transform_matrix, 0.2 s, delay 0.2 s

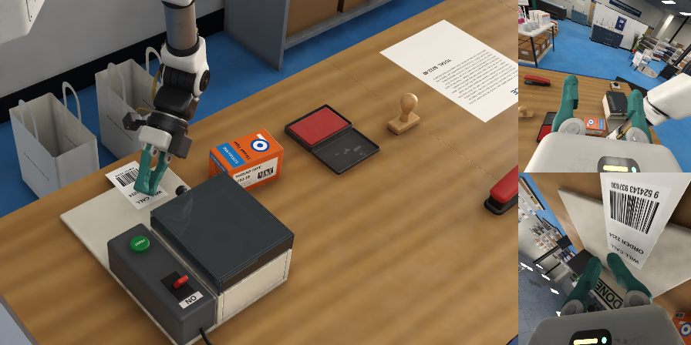R 337 -233 40, -23 -73 -64, 36 54 -76, 8. L 464 -1 412, 55 -83 -7, -83 -56 5, 72. Camera 516 -1106 951, 0 71 -70, 99 7 7
right matrix: -0.903 0.364 -0.228 0.337 0.405 0.544 -0.735 -0.233 -0.143 -0.756 -0.639 0.040; gripper: 0.008
left matrix: 0.082 -0.829 0.553 0.464 -0.029 -0.557 -0.830 -0.001 0.996 0.052 -0.070 0.412; gripper: 0.072

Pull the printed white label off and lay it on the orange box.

right matrix: -0.987 0.091 -0.133 0.330 0.161 0.632 -0.758 -0.225 0.015 -0.770 -0.638 0.043; gripper: 0.012
left matrix: 0.081 -0.829 0.554 0.464 -0.029 -0.557 -0.830 -0.001 0.996 0.051 -0.070 0.412
